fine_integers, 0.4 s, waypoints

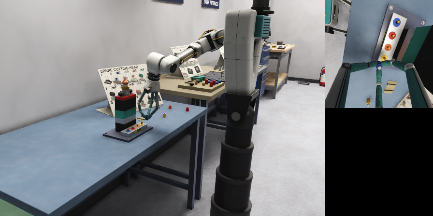R 508 -160 80, 19 -4 -98, 95 -22 20, 12, tips 0 -11 198, 11 6 199, -11 7 199. Base. Camera -234 1026 548, 46 -84 -29, -87 -49 3
50796,-15971,7971,23369,18522,1872,1157,0,-1098,19829,1095,616,19887,-1104,690,19852,0,0,0

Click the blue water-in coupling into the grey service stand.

52077,-5425,8764,21772,20651,1887,1318,0,741,19124,-1436,-805,18748,1357,-777,18704,-95,-12,-2
